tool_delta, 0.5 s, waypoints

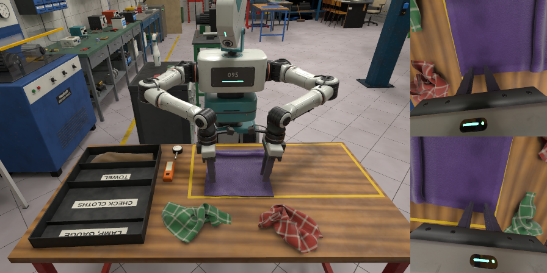R 14 668 764, 9 100 -2, -3 -2 -100, 30. L 220 666 760, -9 100 -2, 2 2 100, 29. Base. Camera 1535, -1 53 85, 100 2 0

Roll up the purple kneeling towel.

R506389496493500499500 L492609494507500500500 B500500500
